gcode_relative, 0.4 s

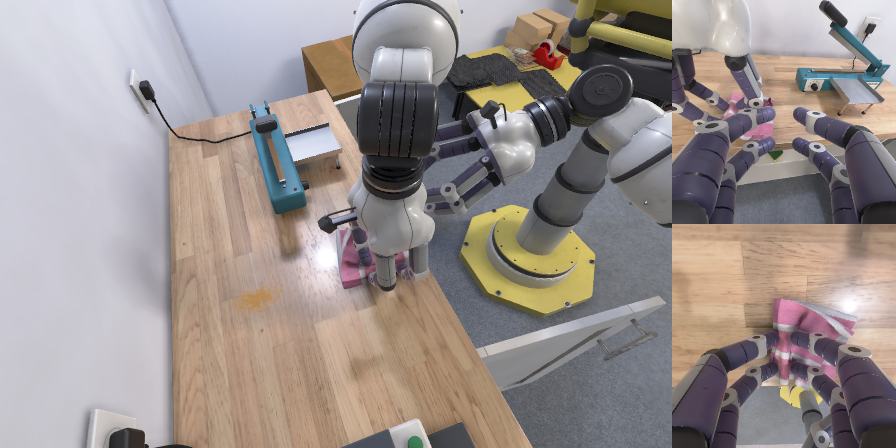R 898 -86 886, 0 -2 -100, -35 -94 2, 16, tips 29 -19 234, 29 23 233, -29 23 233, -29 -22 233. L 753 -153 948, 73 -49 -48, -51 -85 10, 28, tips 29 27 234, 29 -27 235, -29 -27 234, -29 27 235. Camera 1152 144 1469, -34 -51 -79, -76 64 -8

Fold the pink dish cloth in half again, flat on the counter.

T1 G91 G1 X0.8 Y1.3 Z10.5 A0.0 B0.0 C0.0 S18.7
T1 M100 (index) 0.0 1.2 0.6
T1 M100 (middle) 0.0 1.2 0.7
T1 M100 (ring) 0.0 -1.4 0.8
T2 G91 G1 X0.0 Y0.0 Z0.0 A0.0 B0.0 C0.0 S28.1
